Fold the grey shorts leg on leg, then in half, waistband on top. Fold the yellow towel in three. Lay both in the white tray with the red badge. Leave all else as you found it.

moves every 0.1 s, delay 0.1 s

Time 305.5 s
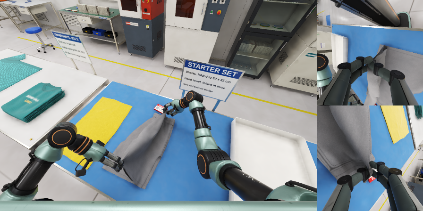C551 R511663369442579522446443562000t500494646i512505647m488505648e549620277 L455636279559577476425563520000t500504642i512498643m488493645e385612225 E500550

R494506502499497497500 L482513506504503506500
R494506502499498498500 L483514506504503507500
R495505502500498498500 L484514506504502507500
R495504502500498498500 L485514505505502507500
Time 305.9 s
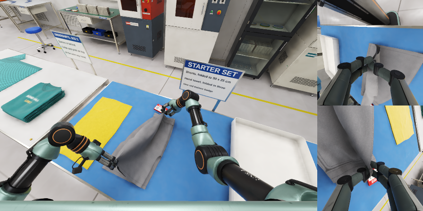C551 R509666371445581518441446560000t500494646i512505647m488505648e547617280 L447643282551583478421555527000t500504642i512498643m488493645e383610225 E500550

R495505501500498498500 L486515505505502508500
R495505501499498498500 L486516505505502508500
R495506500499497498500 L486517505505503509500
R495505501500497498500 L486518504505503509500
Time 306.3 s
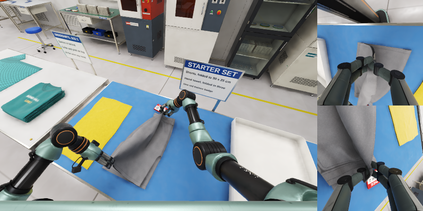C551 R506669372446583515437449559000t500494646i512505647m488505648e545615283 L441650285540590482416544533000t500504642i512498643m488493645e385612224 E500550

R496505500500498498500 L489517504504502508500t500486492
L493510501503501505500
R500500499
hold
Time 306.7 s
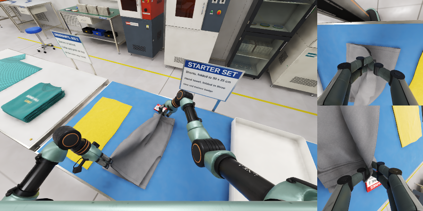C551 R505671372448584514435450558000t500494646i512505647m488505648e544613284 L437655286533593485414536537000t500504642i512498643m488493645e388614222 E500550

hold
hold
hold
R501499500 L501499500
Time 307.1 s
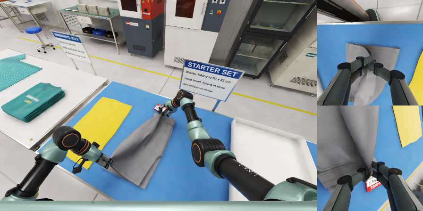C551 R505671372448584514435450558000t500494646i512505647m488505648e544613284 L437655286533593486414536537000t500504642i512498643m488493645e388614222 E500550

hold
R502499500 L501499500
hold
R501499499
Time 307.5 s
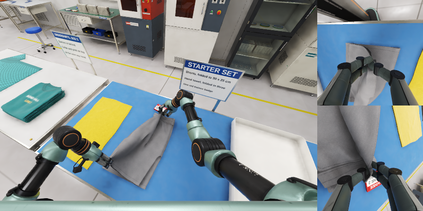C551 R505671372448584514435450558000t500494646i512505647m488505648e544613285 L437655287533593486414536537000t500504642i512498643m488493645e388615222 E500550

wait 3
R503496498 L503495498499499498500
R505493497500501499500 L506490496497499496500
R507491496 L508486496496499495500
R508490496499501500500 L510485496496499493500
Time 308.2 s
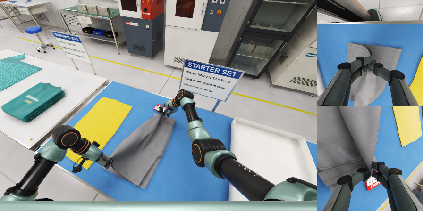C551 R506669372449585515436451558000t500494646i512505647m488505648e545614283 L439653286537592483415540535000t500504642i512498643m488493645e386613224 E500550

R510489495499501500500 L512483495496498492500
R510489495500501499500 L513483494495498492500
R510488495500501499500 L514481493495498491500
R511487495500501499500 L515481493495498490500
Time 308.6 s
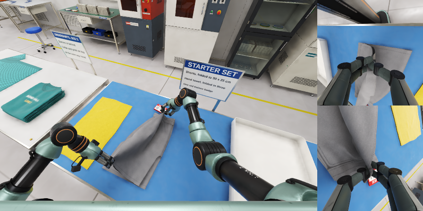C551 R510665370450585515436452560000t500494646i512505647m488505648e546616281 L444646284547585478420552529000t500504642i512498643m488493645e382610226 E500550

R511487495500501499500 L516482493494498490500
R512488494500502499500 L518482492494497490500
R513489494499502498500 L519482491494497490500
R513489494 L520483491494498490500
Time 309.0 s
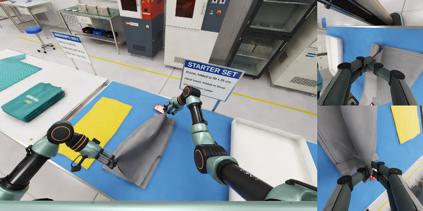C551 R514660368451586516437452561000t500494646i512505647m488505648e547618279 L450639281558577474426564522000t500504642i512498643m488493645e381608226 E500550

R513489495500501498500 L521485491495498489500
R513490494500502498500 L522485491495498490500
R512491494501502497500 L523486490495498490500
R512492494501502497500 L523486490495498490500
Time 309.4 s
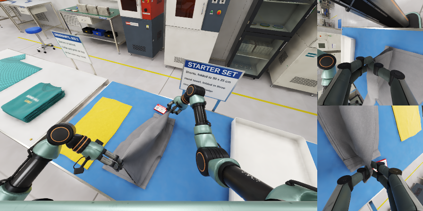C551 R519656366454587517437455563000t500494646i512505647m488505648e549619278 L459632278570565470436576514000t500504642i512498643m488493645e384611225 E500550

R512492494501502497500 L523488490495498491500
R512493494501501497500 L522490491496498492500
R511494495500501497500 L521492491496498493500
R510495495500501497500 L519494491497499494500
